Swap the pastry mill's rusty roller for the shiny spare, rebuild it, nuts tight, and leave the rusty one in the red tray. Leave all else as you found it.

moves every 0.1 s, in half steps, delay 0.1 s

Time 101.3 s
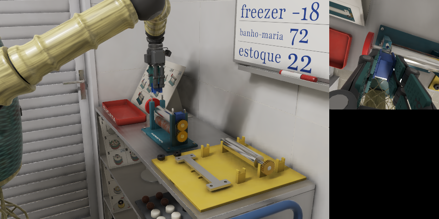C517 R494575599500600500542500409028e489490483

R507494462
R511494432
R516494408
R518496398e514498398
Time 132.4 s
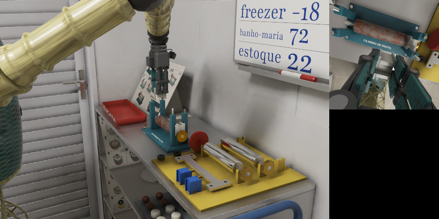C517 R498575559500600501542500409028e491486441

R510538400e500522408
R510548402e500528412
R508554408e500534416
R508558408
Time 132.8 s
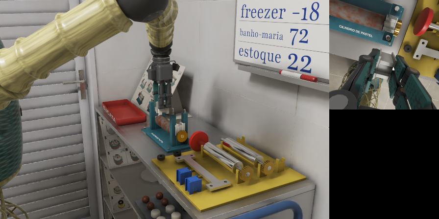C517 R501584537500600500542500409028e491492421

R508558410
R508558410
R508560412
R508566416
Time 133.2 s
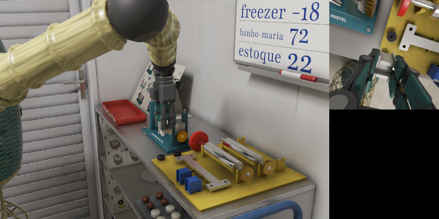C517 R503596520500600500542500409028e489498407

R505570424
R503570452
R500566482
R500548498
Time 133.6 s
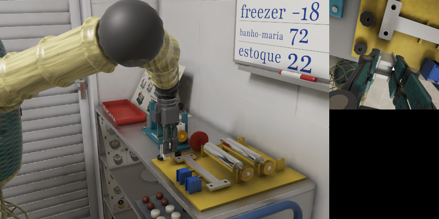C517 R504611504500600500542500409028e488507395

R500528502e508516504
R498510500
hold
hold
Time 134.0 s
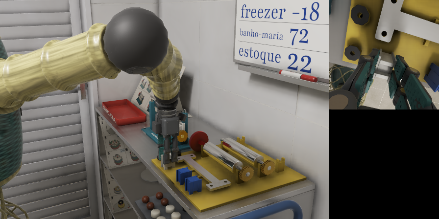C517 R504618503500600500542500409028e489510396

hold
R500502500500502500516
hold
R500502502
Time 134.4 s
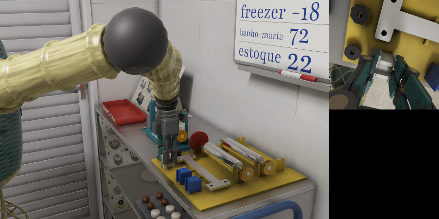C517 R504619503500600500541500409040e489511396

hold
R498488502
R498470500
R500446506
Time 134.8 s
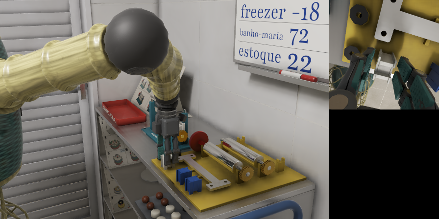C517 R504617503500600500541500409044e489509395

R504422518
R509414540
R517426566
R520436586
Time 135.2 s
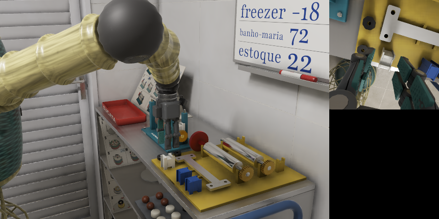C517 R506601509500600500541500409044e488501401

R522442592
R522442592
R522444590
R522450592e513480582
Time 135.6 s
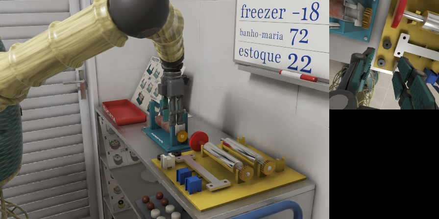C517 R510588529500600499541500409044e491493420

R524466596
R520486586
R515502562502498498500
R509508536
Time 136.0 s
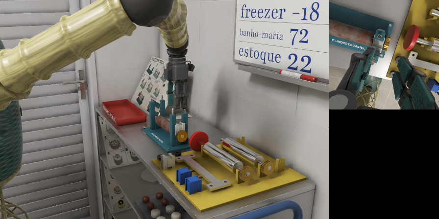C517 R515582548500600499541499409044e494491437

hold
hold
hold
R498500500500500500500
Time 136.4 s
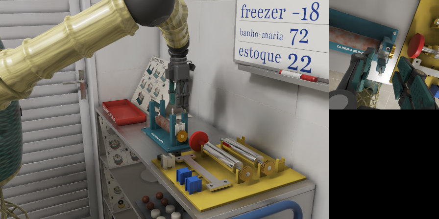C517 R516583551500600500542500409044e494492438

R498508500
R500522500
R500544500
R500566502
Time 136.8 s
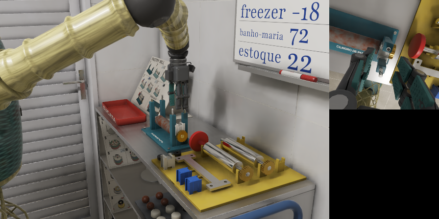C517 R516586551500600500542500409044e495494439

R500578502
R500576500
R498558500
R498536500
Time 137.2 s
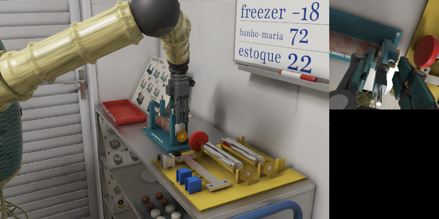C517 R516603551500600500542500409044e498500442

R498518500
hold
hold
R500498500500500500474
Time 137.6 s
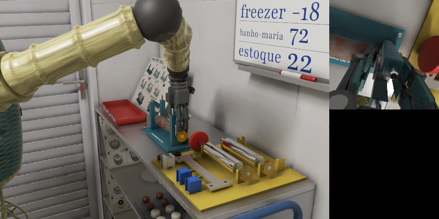C517 R516606551500600500541500409044e498501443

hold
R498500502
hold
hold
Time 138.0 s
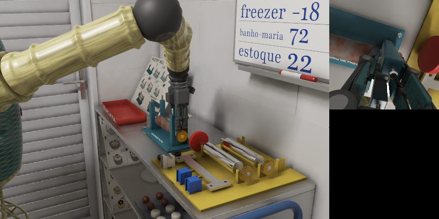C517 R516606551500600500541500409028e498501443

R500500500
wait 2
R500488500
R500472500
R498450502
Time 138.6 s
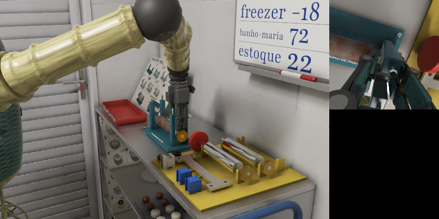C517 R516604551500600500542500409028e498500443

R498432502
R500424500
R500426500e488476486
R500426500e488478486
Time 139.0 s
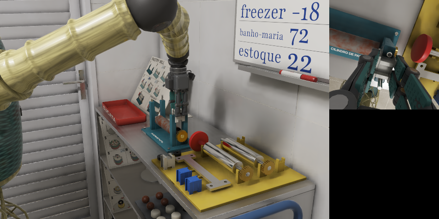C517 R516590551500600500542500409028e495495440

R500430500
R500444502
R498464502
R498484502
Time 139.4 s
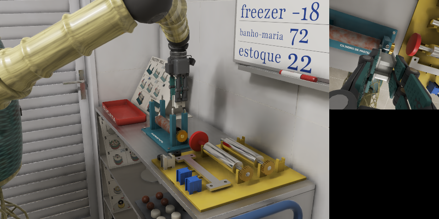C517 R516576551500600500542500409028e493489437

R500494500
hold
hold
R498496486
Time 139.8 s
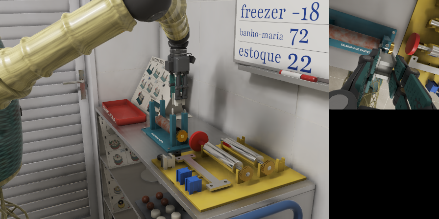C517 R516575551500600500542500409028e492489437

R495496464
R491510436
R492526416
R492540408
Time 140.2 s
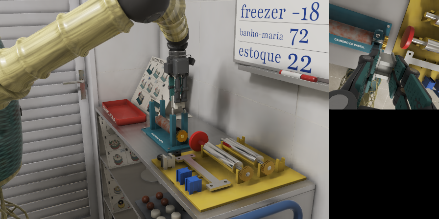C517 R515578538500600500542500409028e491490425

R492546410
R490550410
R490548410
R490550408e484542414
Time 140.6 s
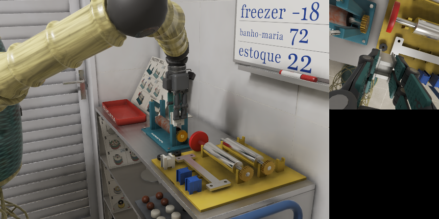C517 R513589519500600501542500409028e488497406

R490550408e482546414
R490550410e478546416
R490550414e473546420
R491562426498502500500
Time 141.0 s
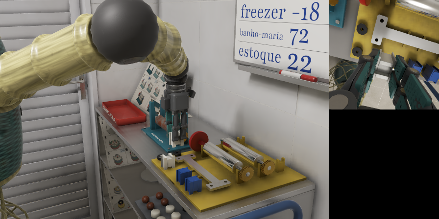C517 R511600499500600501542500409028e484507387

R493572442
R497572470
R498562492
R498544500500500500500
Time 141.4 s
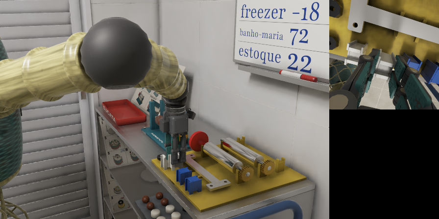C517 R510615490500600500541500409028e483514382

R498524502
R498508500
R498504500
hold
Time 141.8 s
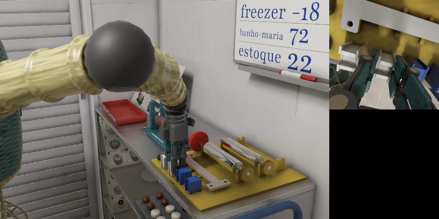C517 R510618490500600500541500409028e484515383

hold
R500504502500500500516
hold
hold
R498500500
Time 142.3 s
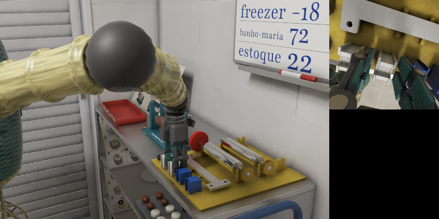C517 R510619491500600500541500409044e484515383

R498488500
R498470500
R498450504500500500518
R500434510
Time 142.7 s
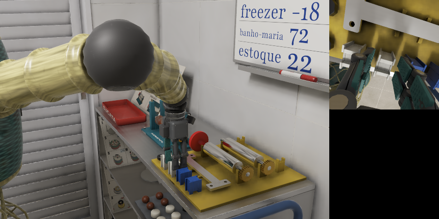C517 R510615490500600500541500409044e483515382

R500436518500494500500
R498454526500486500500
R497468540500476500500e513482530
R497470556498468500500e523478550
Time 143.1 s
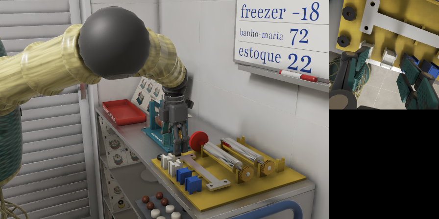C517 R510603495500600501547500412062e482510383

R495470568498464502500
R495470574500462500500
R495470572502462500500
R495470570500462500500
